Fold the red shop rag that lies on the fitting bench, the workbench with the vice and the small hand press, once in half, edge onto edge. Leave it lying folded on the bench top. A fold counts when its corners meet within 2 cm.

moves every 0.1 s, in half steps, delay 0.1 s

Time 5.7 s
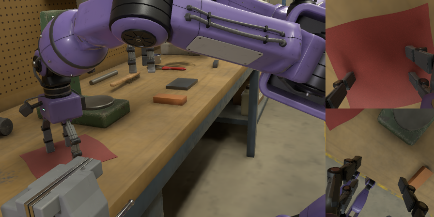C520 R481549486500600500506500600087e539500546 L430596435499600500440499580110e489505380

R493538474500462500500 L571506514
R493540471500462500500 L571506514500498497500
R491542468500464500500 L569506514500498497500
R492542464500464500500 L563506514499498499500
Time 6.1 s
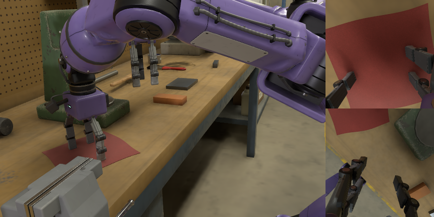C520 R479558480500600500474500597066e535505543 L446596439499600500439499579110e491502375

R503542470500462500500 L553506512499498499500
R514540480499464501500 L543504507500498497503
R516540478499468501500e496516501 L527496503
R512538474500474500500 L508486501
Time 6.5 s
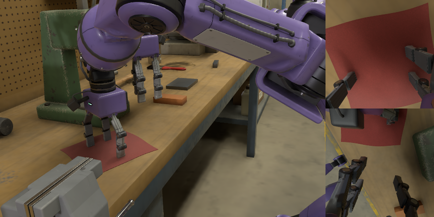C520 R480567474500600500451500587066e531511541 L456596442499600501438499578109e493500373

R505536466500484500500 L491466492499500499500
R495534461 L478452482499500499460
R479530449 L464450471500500500460
R464528441 L450456461500500500460
